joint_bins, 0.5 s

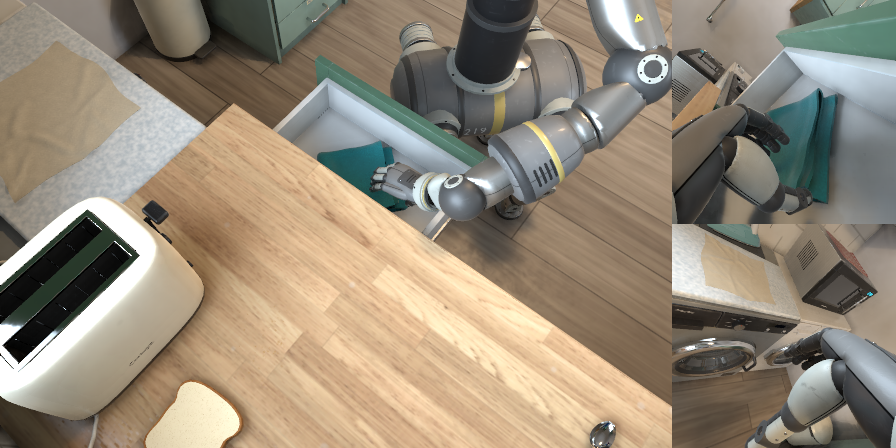R joints 108 23 -92 110 -119 87 -91, 550 22 1115, 1 0 -100, 100 0 1, 81, tips 13 -10 103, 18 89 104, 3 89 105, -11 90 102, -24 88 86. L joints -27 55 22 84 116 -60 -91, 350 482 810, 14 -15 -98, -65 73 -21, 50, tips 13 -8 104, 18 -70 105, 3 -70 105, -10 -71 102, -24 -73 92. Torso joints 265. Camera 481 965 1696, -1 -43 -90, -99 9 -4

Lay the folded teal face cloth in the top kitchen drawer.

128 128 128 128 128 128 128 255 128 128 128 128 128 128 128 128 128 128 128 128 128 128 128 143 142 106 134 117 120 129 186 128 133 128 128 123 128 128 123 128 128 123 128 128 123 127 128
